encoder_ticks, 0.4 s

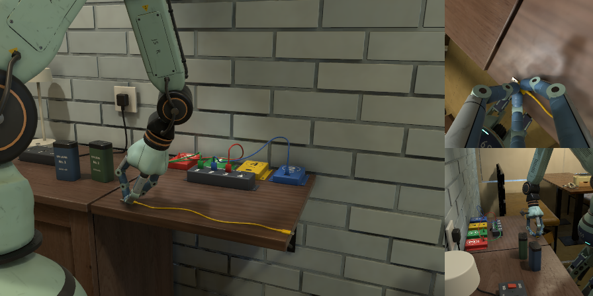R joints 21 25 127 53 40 26, 336 -17 820, 4 47 -88, -7 -88 -47, 5, tips 0 -7 143, 12 4 144, -12 3 144. Torso joints 229. Base. Camera -418 -411 1159, 94 22 -26, 23 -97 1
2283,2337,3498,2648,2499,2344,5,0,-7,143,12,4,144,-12,3,144,229,0,0,2048

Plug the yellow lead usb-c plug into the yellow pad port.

2313,2346,3475,2602,2521,2341,0,0,-8,143,5,2,141,-4,2,141,229,0,0,2048
